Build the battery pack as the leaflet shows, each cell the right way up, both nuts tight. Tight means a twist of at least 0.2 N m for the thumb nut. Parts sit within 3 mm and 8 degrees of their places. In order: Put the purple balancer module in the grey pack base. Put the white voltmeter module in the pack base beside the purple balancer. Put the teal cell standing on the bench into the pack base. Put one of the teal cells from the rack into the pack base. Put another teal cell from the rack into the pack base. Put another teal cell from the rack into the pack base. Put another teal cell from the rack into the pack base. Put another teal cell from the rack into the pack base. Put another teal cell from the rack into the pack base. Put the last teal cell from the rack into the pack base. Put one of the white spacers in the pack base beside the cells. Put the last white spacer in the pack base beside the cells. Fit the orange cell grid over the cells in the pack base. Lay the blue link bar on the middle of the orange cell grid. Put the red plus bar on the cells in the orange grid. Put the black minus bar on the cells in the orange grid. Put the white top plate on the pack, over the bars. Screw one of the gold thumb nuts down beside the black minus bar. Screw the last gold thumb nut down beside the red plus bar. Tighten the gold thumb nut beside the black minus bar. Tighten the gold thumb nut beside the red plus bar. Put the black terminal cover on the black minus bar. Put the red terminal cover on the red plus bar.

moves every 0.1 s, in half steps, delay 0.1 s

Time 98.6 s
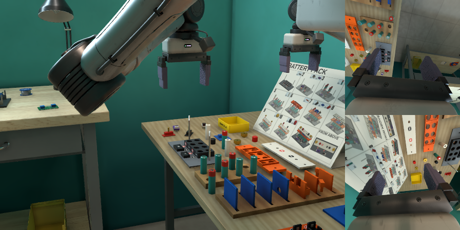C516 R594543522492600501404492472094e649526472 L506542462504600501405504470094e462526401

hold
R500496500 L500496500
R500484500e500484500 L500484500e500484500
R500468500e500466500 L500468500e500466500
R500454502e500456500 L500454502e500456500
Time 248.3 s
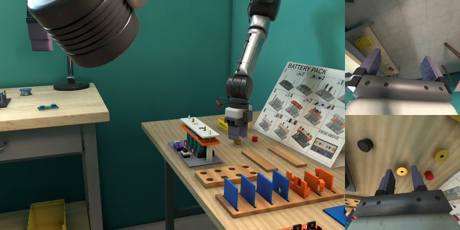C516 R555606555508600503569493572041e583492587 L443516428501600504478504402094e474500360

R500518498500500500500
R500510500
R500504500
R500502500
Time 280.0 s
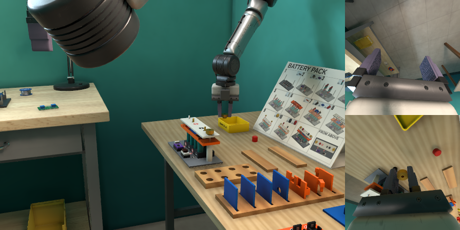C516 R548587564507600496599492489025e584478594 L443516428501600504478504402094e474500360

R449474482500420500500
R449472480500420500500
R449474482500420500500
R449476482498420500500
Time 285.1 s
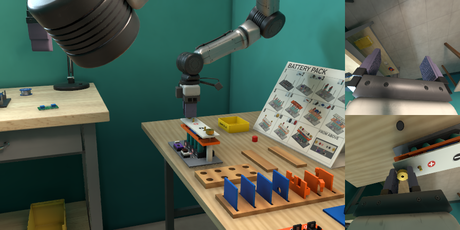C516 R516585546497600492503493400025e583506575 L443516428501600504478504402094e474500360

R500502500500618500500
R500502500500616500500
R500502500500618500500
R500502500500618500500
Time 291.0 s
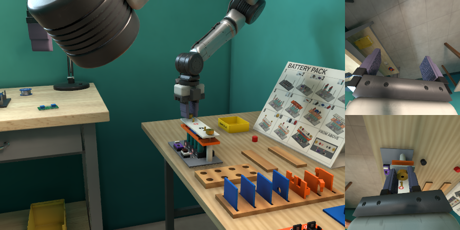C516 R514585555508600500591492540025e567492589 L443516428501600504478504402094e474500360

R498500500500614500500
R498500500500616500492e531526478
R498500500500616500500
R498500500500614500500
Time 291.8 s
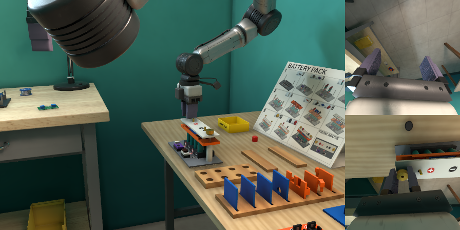C516 R517585548500600492538492408025e579503579 L443516428501600504478504402094e474500360

R498500500500614500500
R498500500500614500500
R500500500500614500500
R500500500500614500500
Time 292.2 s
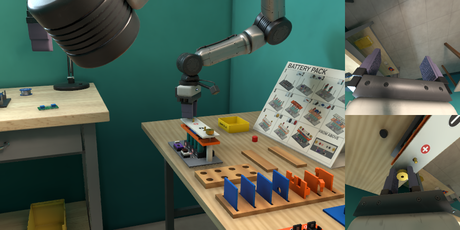C516 R513585544493600495447492415025e586510570 L443516428501600504478504402094e474500360

R500500500500616500500
R498500500500614500500
R498500500500614500500
R498500500502614500500
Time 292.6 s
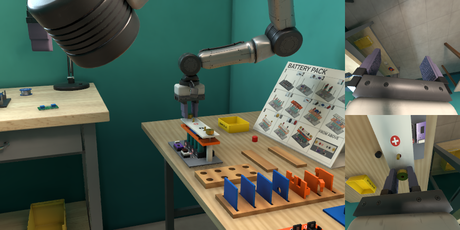C516 R509585545492600502402493484025e591519555 L443516428501600504478504402094e474500360

R498500500502614500500
R498500500500614500500
R498500500500616502500
R498500500500614502500e475528399
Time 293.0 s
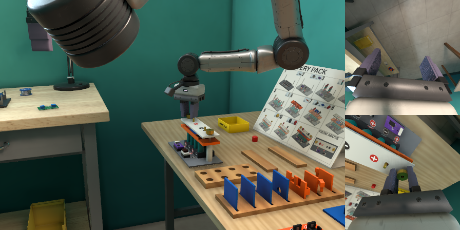C516 R507585549497600507423493563025e591527534 L443516428501600504478504402094e474500360

R498500500500614500514
R498500500500614500509e458518404
R498500500500606500500
R500500500500566500500
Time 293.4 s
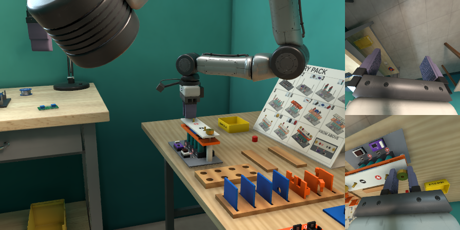C516 R508585554503600507496493600025e584533512 L443515428501600504478504402094e474500360

R498500498500524500500
hold
hold
hold
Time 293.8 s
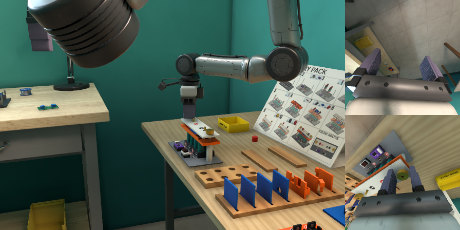C516 R509585554505600507515493599034e580533505 L443516428501600504478504402094e474500360

hold
hold
R500500500500454500500e524496542
R500498500500406500500
R503498505500386500500e548484597
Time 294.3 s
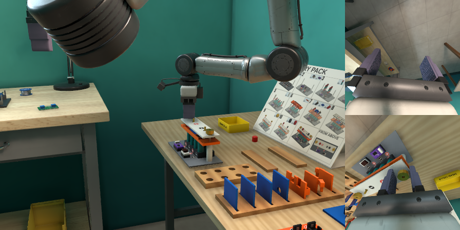C516 R508585554504600507503493600034e582533508 L443515428501600503478504402094e474500360

R502498502500384502500
R500500498500384502500e532472604
R500500498498386500500
R500500500498384500500
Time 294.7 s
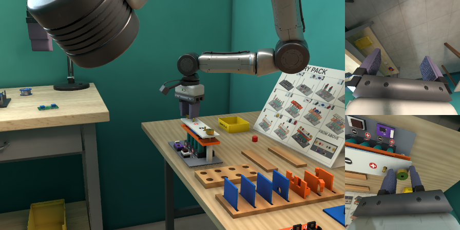C516 R507585551498600508436492576034e591529529 L443516428501600504478504403094e474500360

R498500500500384500500
R500502500500384500500e497458599
R500502500498386500500
R500500502498386500500
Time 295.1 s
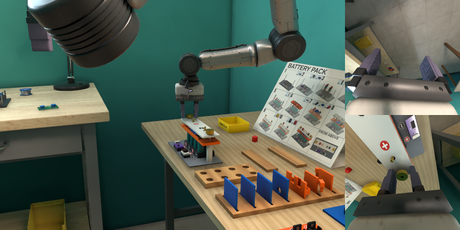C516 R508585545492600503401493490034e592521550 L443516428501600504478504402094e474500360

R500498500500386500500
R500498500500386500500
R500500500498386500500
R500500500498386500500
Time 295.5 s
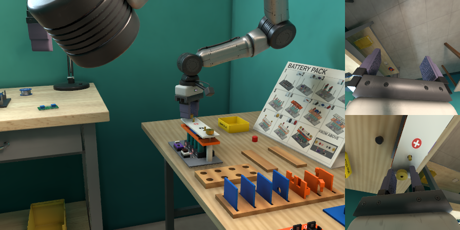C516 R513585544493600497441493420034e587512566 L443516428501600504478504402094e474500360

R500500500500386500500
R500500500500386500500
R500500500498386500500
R500500500500386500500
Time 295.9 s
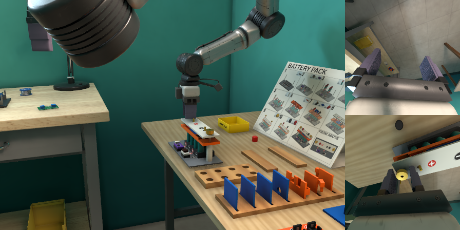C516 R517585547498600492521493402034e580504577 L443516428501600504478504402094e474500360

R500498500500386500500
R500498500500386500500
R498500502500386500500
R500502500500384500500
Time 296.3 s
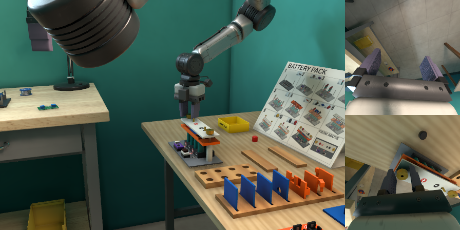C516 R517585551505600494587493451034e574498584 L443516428501600504478504402094e474500360

R500500500500386500500
R500498500500386500500
R500498500500386498500
R498500500500386498500
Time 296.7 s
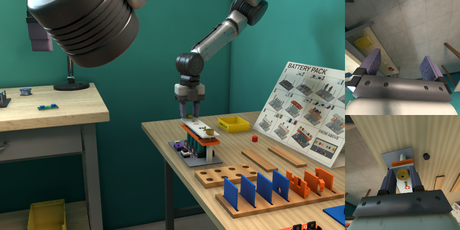C516 R515585555508600499597493523034e568493588 L443516428501600504478504402094e474500360

R498500500500386500485
R500500500498384500500
R502500500498400500500
R500500500500480500500
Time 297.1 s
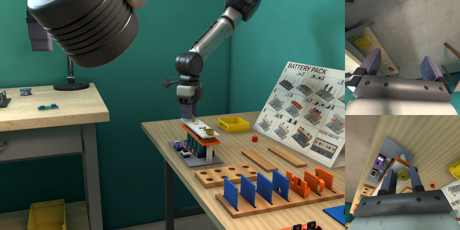C516 R510585555506600506538492592031e563490590 L443516428501600504478504402094e474500360

R498500500500564500500
R498500500500606500500
R498500498500616500492
R498500498500616500500
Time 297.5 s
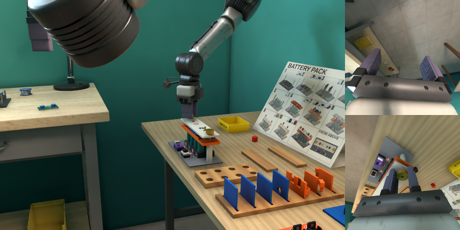C516 R511585556508600504558492581025e564490590 L443516428501600504478504403094e474500360

R498500498500616500500
R498500498500616500500
R498500498500614500500
R498500498500616500500e531526478
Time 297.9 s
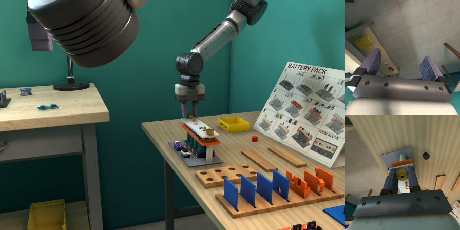C516 R516585554508600497599492510025e569494587 L443516428501600504478504402094e474500360

R496500497500616500500
R496500497500616500500
R496500497500614500500
R496500497500614502500
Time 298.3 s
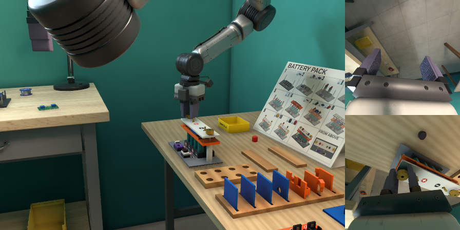C516 R518585550504600492573492432025e575499583 L443516428501600504478504403094e474500360

R496500497500616502500
R496500497500616500500
R496500499500614500500
R496500499500614502500
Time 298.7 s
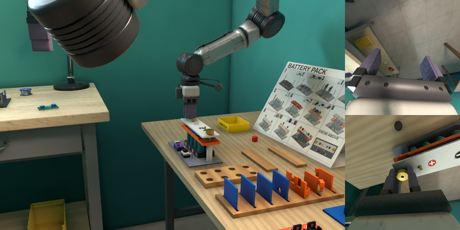C516 R516585546497600493497493400025e582506575 L443516428501600504478504402094e474500360

R496500499500616502500
R496500499500616500500
R496500499500616500500
R496500499500616502500
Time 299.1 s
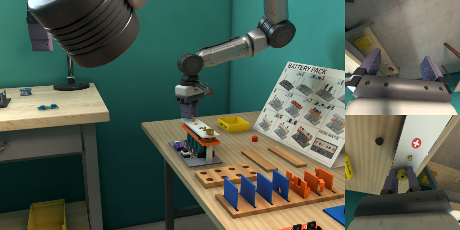C516 R512585544493600498424493436025e588514564 L443516428501600504478504402094e474500360

R496500499502614502500
R498500500502614500500
R498500500500616500500
R498500500500616502500
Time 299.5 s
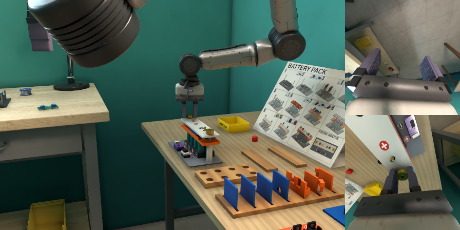C516 R508586547493600505401493515025e592523546 L443516428501600504478504402094e474500360

R498500500500614502500
R498500500500616500500e475530401
R498500500500616500515
R498500500500616500508
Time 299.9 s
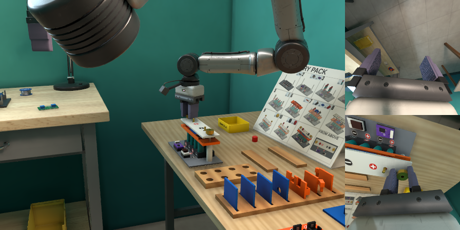C516 R507586551499600508446493584025e589530524 L443516428501600504478504402094e474500360

R498500500500606500500e455512410
R498500500500568500500
R500500500500526500500
hold
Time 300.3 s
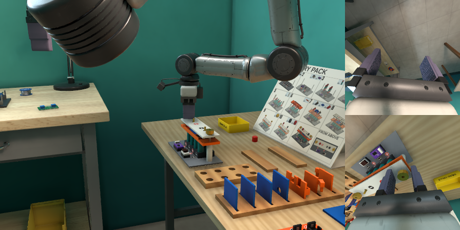C516 R508586554504600507514493599036e581533507 L443515428501600504478504402094e474500360

hold
hold
hold
hold
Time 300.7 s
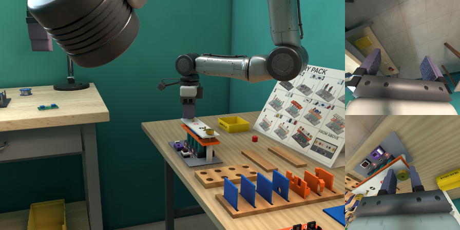C516 R509586554505600507516493598033e581533506 L443516428501600504478504402094e474500360

R500500500500452500500
R500500500500406500500e543490580
R503500505500388500500
R502500502500386500500e539478603
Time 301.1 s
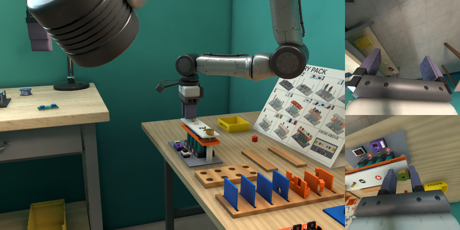C516 R507586553501600508472492596033e585532514 L443516428501600504478504402094e474500360

R498500498500384500500
R500500500500384500500
R502500502498384500500
R500500500498386500500e505460601
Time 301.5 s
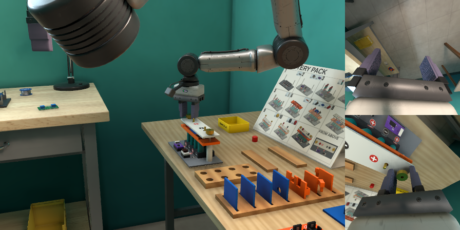C516 R507586548495600507410492542033e591527535 L443516428501600504478504402094e474500360

R500498500498386500500
R500498502498386500500
R500500500498386500500
R500500500500386500500
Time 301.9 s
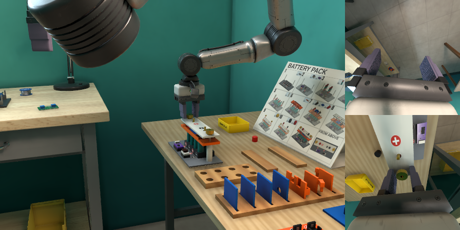C516 R509586545492600501405493470033e591518555 L443516428501600504478504402094e474500360

R500500500500386502500
R500500500498386500500
R500500500498386500500
R500500502500386500500
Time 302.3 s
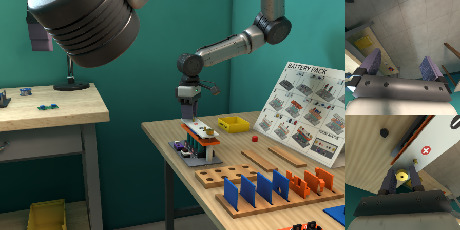C516 R515586545495600494469493405033e585510570 L443516428501600504478504402094e474500360

R500500502500386500500
R500498500500386500500
R498498500500386500500
R500500500498386500500
